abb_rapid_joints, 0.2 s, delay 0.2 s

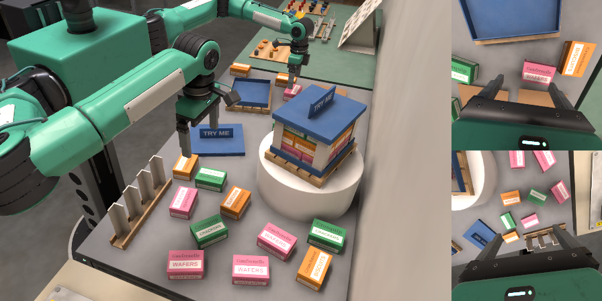R joints 108 34 -86 110 -70 98 -102, 491 -101 287, 0 0 -100, 0 -100 0, 110. L joints 98 85 -101 96 91 -86 15, 497 593 99, 0 -2 -100, -7 100 -2, 98. Torso joints 588. Base. Camera 832 -608 778, -36 66 -66, 88 48 0
T_ROB_R: MoveAbsJ [108.5,33.9,-85.7,110.3,-70.4,98.1,-101.6], vmax, fine, tool0;
T_ROB_R: g_MoveTo 110.0;
T_ROB_L: MoveAbsJ [98.1,84.6,-101.3,95.9,91.2,-86.2,15.2], vmax, fine, tool0;
T_ROB_L: g_MoveTo 98.0;
Set_torso [587.5];
Set_base [0.0,0.0,0.0];

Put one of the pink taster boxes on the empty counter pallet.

T_ROB_R: MoveAbsJ [108.5,33.9,-85.7,110.3,-70.5,98.1,-101.6], vmax, fine, tool0;
T_ROB_L: MoveAbsJ [96.2,85.3,-101.6,92.7,90.8,-84.2,11.3], vmax, fine, tool0;
